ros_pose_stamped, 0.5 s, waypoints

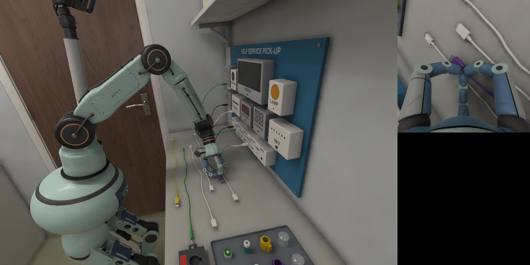R 471 -37 16, 8 -59 -81, -10 80 -59, 6, tips 0 -14 131, 9 4 132, -9 4 132. Base. Camera 319 -678 539, 12 90 -42, 98 -17 -9
pose: {position: {x: 0.4713, y: -0.0372, z: 0.0163}, orientation: {x: -0.060, y: 0.948, z: -0.310, w: 0.020}}
gripper: {position: 0.0064}
thumb: {thumb_x: 0.0000, thumb_y: -0.0137, thumb_z: 0.1311}
index: {index_x: 0.0089, index_y: 0.0043, index_z: 0.1318}
middle: {middle_x: -0.0089, middle_y: 0.0044, middle_z: 0.1317}
base: {forward: 0.0000, left: 0.0000, turn_left: 0.000}

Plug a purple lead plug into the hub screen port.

pose: {position: {x: 0.4714, y: -0.0370, z: 0.0302}, orientation: {x: -0.060, y: 0.935, z: -0.350, w: 0.020}}
gripper: {position: 0.0000}
thumb: {thumb_x: 0.0000, thumb_y: -0.0131, thumb_z: 0.1311}
index: {index_x: 0.0047, index_y: 0.0023, index_z: 0.1300}
middle: {middle_x: -0.0059, middle_y: 0.0034, middle_z: 0.1297}
base: {forward: -0.0001, left: 0.0000, turn_left: 0.000}
